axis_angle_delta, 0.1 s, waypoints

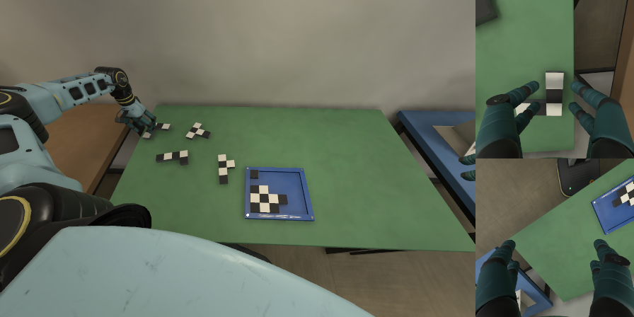R 373 -362 324, 0 0 -100, 22 97 0, 112, tips 19 -66 131, 19 66 131, -19 66 131, -19 -66 131. L 443 586 49, 0 0 -100, -23 97 0, 45, tips 19 31 131, 19 -31 131, -19 -31 131, -19 30 131. Base. Head 21 56. Camera 119 26 555, 52 20 -83, 35 -94 0

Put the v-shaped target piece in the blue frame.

right position: 0.0 -0.1 0.0; rotation: 0.99 0.13 -0.01 0.1; thumb: 0.0 0.0 0.0; index: 0.0 0.0 0.0; middle: 0.0 0.0 0.0; ring: 0.0 0.0 0.0
left position: 0.0 -0.1 -2.4; gripper: 4.5; index: 0.0 0.0 0.0; middle: 0.0 -0.1 0.0; ring: 0.0 0.1 0.0
base: 0.0 0.0 0.0
head: -0.5 -0.1
